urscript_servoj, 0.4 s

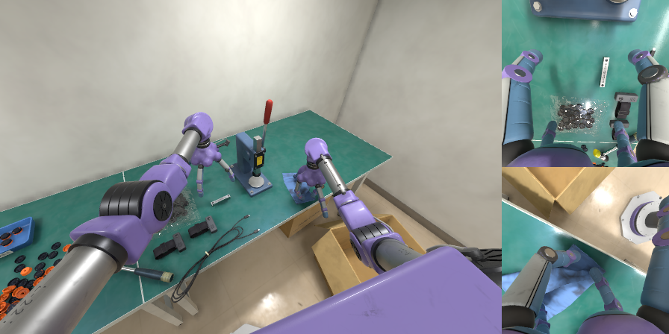R joints 23 26 73 75 -137 -42, 552 -482 33, -16 1 -99, 6 100 0, 32, tips 0 -26 179, 146 0 158, 0 26 179, -146 0 158. L joints 68 -23 17 25 -105 115, 736 -40 148, 0 0 -100, -49 -87 0, 195, tips 0 110 179, 110 0 179, 0 -110 179, -110 0 179. Camera 98 -27 784, 68 -23 -69, -32 -95 0
servoj([0.4060, 0.4514, 1.2747, 1.3112, -2.3904, -0.7402]) # right
rq_move(213) # right
set_thumb([0.000, -0.026, 0.179]) # right
set_index([0.146, 0.000, 0.158]) # right
set_middle([0.000, 0.026, 0.179]) # right
set_ring([-0.146, 0.000, 0.158]) # right
servoj([1.1914, -0.4015, 0.2930, 0.4304, -1.8298, 2.0153]) # left
rq_move(0) # left
set_thumb([0.000, 0.110, 0.179]) # left
set_index([0.110, 0.000, 0.179]) # left
set_middle([0.000, -0.110, 0.179]) # left
set_ring([-0.110, 0.000, 0.179]) # left

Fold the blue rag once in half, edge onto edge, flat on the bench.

servoj([0.4045, 0.4392, 1.2409, 1.2508, -2.3252, -0.7950]) # right
set_thumb([0.000, -0.027, 0.179]) # right
set_ring([-0.146, 0.000, 0.157]) # right
servoj([1.1955, -0.4014, 0.2856, 0.4298, -1.8250, 2.0139]) # left
